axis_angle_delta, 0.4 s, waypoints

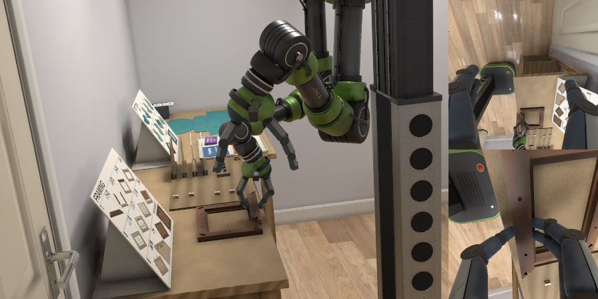R 328 -60 849, 15 -1 -99, 99 -3 15, 24, tips 0 -20 145, 12 20 147, -12 20 147. L 358 496 1157, 2 2 -100, 99 -14 2, 126, tips 0 75 145, 12 -74 147, -12 -74 147. Base. Camera 446 1558 1502, -3 -96 -28, -99 6 -11

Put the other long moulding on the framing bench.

right position: -0.4 0.4 -2.5; rotation: 0.06 0.87 0.50 4.7; gripper: 0.9; thumb: 0.0 1.1 -0.3; index: 0.0 -1.2 -0.4; middle: 0.0 -1.1 -0.4
left position: 0.1 0.0 0.0
base: 0.0 0.0 0.0
